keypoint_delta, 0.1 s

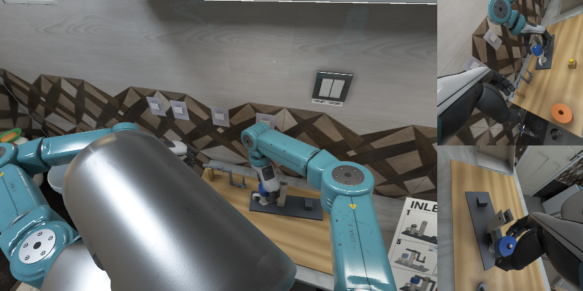R 88 737 472, -11 96 27, 36 29 -89, 53, tips 15 12 125, 24 81 125, 6 81 125. L -179 626 488, 0 100 0, -80 0 -59, 46, tips 15 -16 125, 24 -78 126, 7 -77 125. Base. Camera 848, -7 73 68, 100 9 0

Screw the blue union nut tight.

R500500500503502493496498507t500507500i500494500m501494500 L500500500t500500500m500501500 B500500500
